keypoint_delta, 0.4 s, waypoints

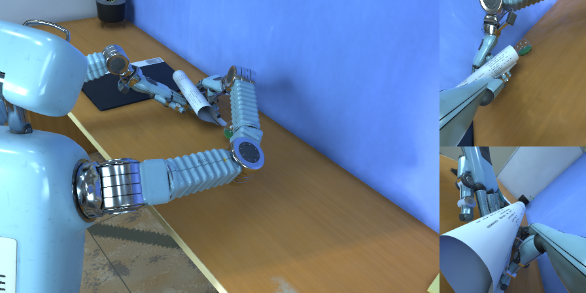R 32 734 1253, 9 99 9, -50 -3 86, 90, tips 16 35 127, 25 142 127, 6 142 127, -11 143 122, -27 146 106. L -122 751 1172, -16 99 -5, -93 -16 -34, 54, tips 58 -141 60, 29 -204 87, 5 -218 92, -19 -206 88, -44 -173 82. Camera 750, 5 58 81, 100 -9 0

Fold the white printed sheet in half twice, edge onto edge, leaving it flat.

R502506500496500504500499496t500500500i500500500m500500500r500500500l500500500 L492498495502500500494500497t500500500i500500500m499502503r500499499l499498495
